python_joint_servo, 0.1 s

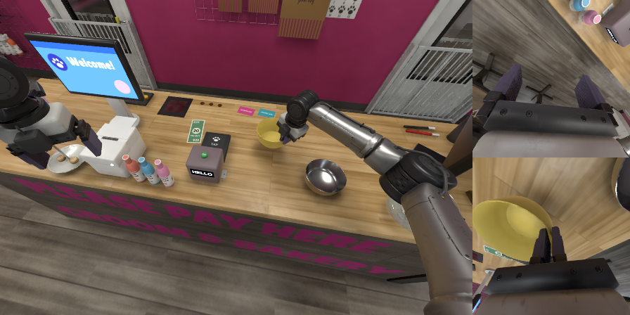R joints 67 45 -64 75 70 -86 100, 634 -363 134, 13 3 -99, -95 -27 -13, 7. L joints 88 36 -63 85 86 -115 48, 581 230 357, 0 0 -100, 0 -100 0, 94. Torso joints 356. Camera 230 -24 676, 56 -19 -80, -32 -95 0
right.servo_j([1.162, 0.792, -1.122, 1.312, 1.230, -1.507, 1.742])
right.gripper.move(0.007)
left.servo_j([1.527, 0.623, -1.102, 1.490, 1.495, -2.009, 0.843])
left.gripper.move(0.094)
torso.move(0.356)

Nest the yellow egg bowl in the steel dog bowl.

right.servo_j([1.161, 0.799, -1.120, 1.323, 1.232, -1.510, 1.746])
right.gripper.move(0.000)
